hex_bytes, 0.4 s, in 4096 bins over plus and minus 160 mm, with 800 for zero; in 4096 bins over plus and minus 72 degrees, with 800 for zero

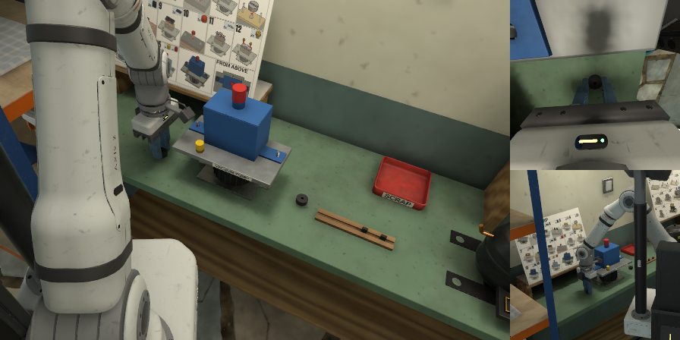R -178 625 644, 0 100 0, -42 0 -91, 23. Base. Camera 648, 5 72 69, 100 -8 0

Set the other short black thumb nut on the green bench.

7FF80180B800800800A6B800800800
